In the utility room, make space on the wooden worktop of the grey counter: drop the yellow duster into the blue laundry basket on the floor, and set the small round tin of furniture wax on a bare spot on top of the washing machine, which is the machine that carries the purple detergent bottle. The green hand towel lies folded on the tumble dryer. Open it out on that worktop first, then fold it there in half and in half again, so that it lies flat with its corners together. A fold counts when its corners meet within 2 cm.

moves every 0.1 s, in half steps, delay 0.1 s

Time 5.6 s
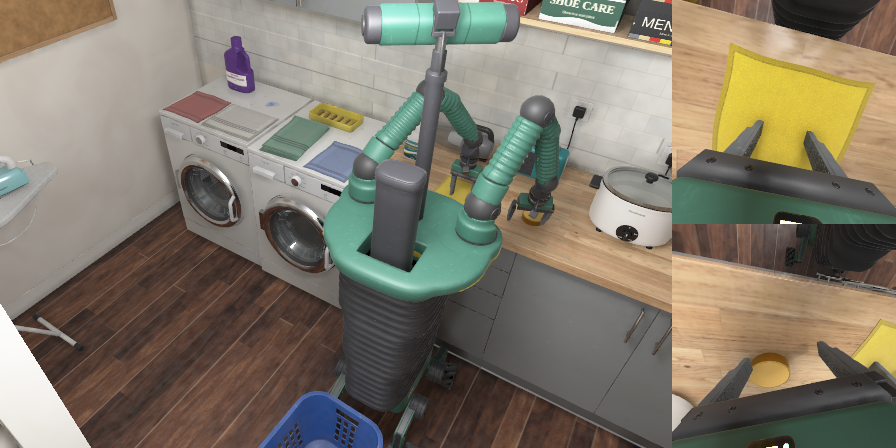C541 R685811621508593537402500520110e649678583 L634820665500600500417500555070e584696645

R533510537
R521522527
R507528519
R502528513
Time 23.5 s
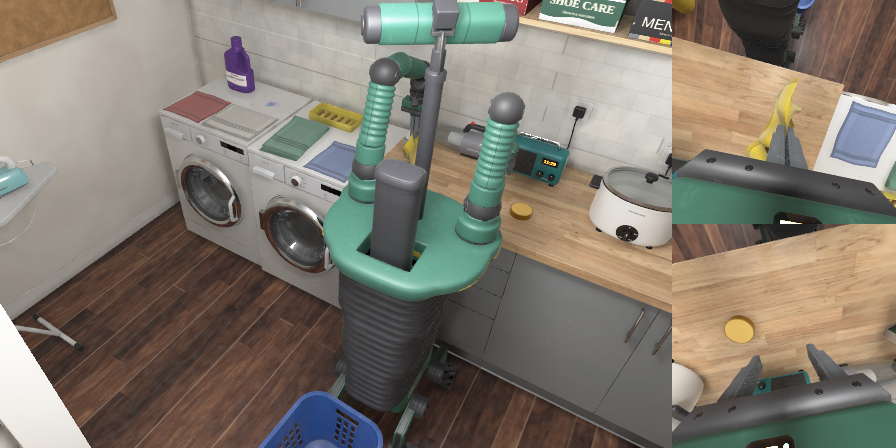C541 R660777653520593532415500552076e622670571 L584767692500600500415500553003e544672630

hold
hold
hold
hold
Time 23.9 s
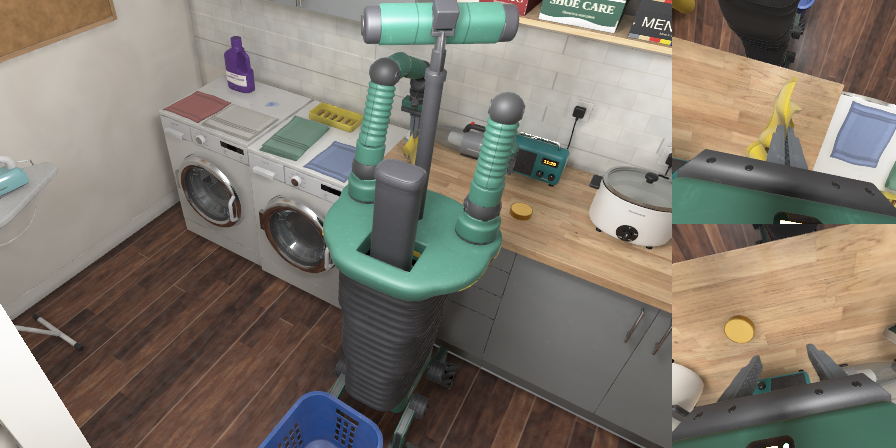C541 R660777653520593532415500552076e622670571 L584767692500600500415500553003e544672630

R519524484500502500534
R541550471
R553560464
R554558465500502500500
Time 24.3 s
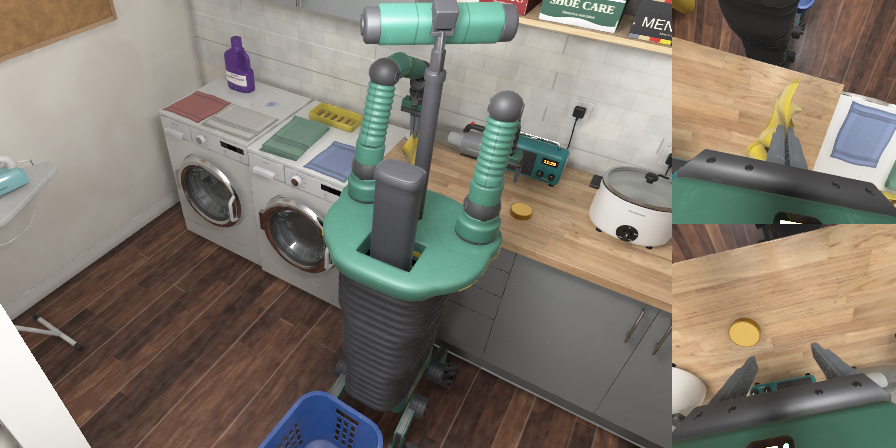C541 R665785649520593532415500553098e623671574 L584767692501600500415500553003e544672630

R553558464
R550558465501502498500
R550558465501502498500
R548556468
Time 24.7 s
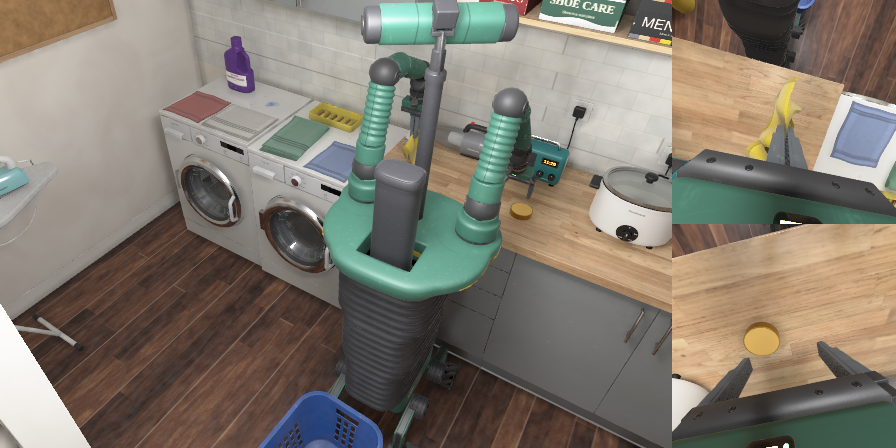C541 R677798642520593531416500554110e629673583 L584767692501600500415500553003e544672630

R542554474500502500500
R534550483
R525546494
R517540503
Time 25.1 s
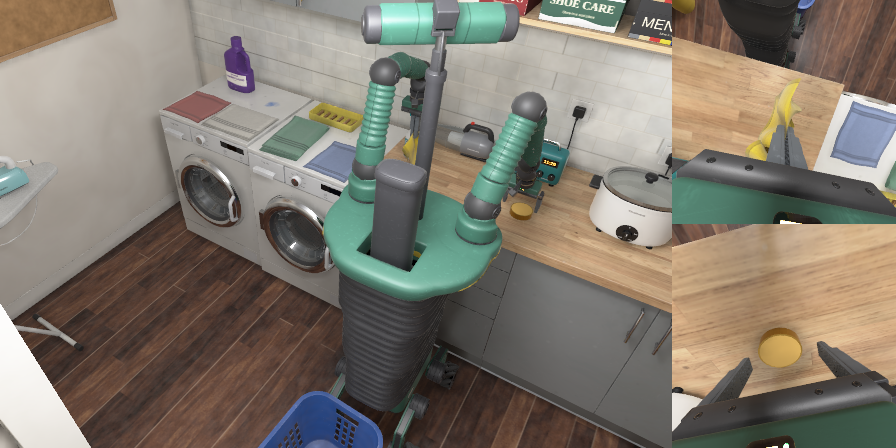C541 R685810638521593531416500555110e644678587 L585767692500600500415500553003e544672630

R511538509
R508536510
R505520508
R499504502
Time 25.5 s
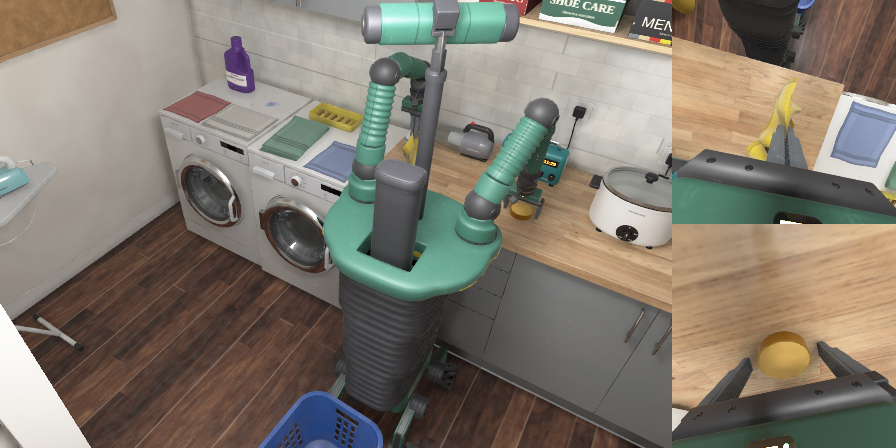C541 R688819640521593531416500555110e655684589 L585767692500600500415500553003e544672630

hold
hold
hold
hold
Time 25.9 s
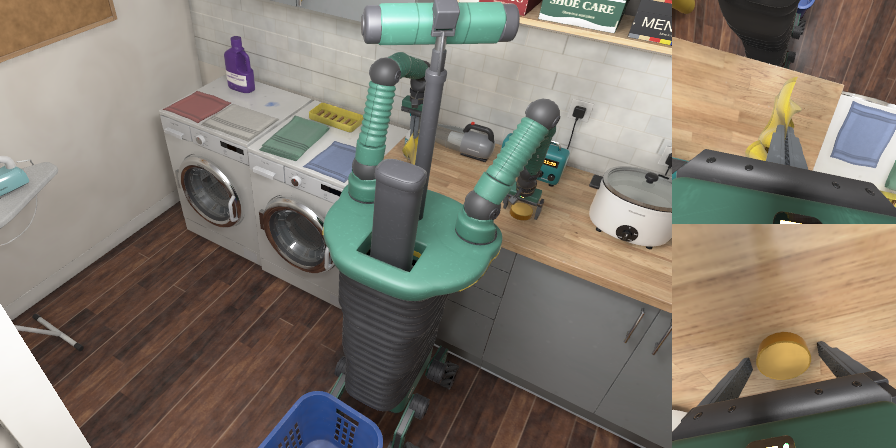C541 R688819640521593531416500555110e656685589 L585767692500600500415500553003e544672630

R501498498
hold
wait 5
R501498498
R506500499500500500460
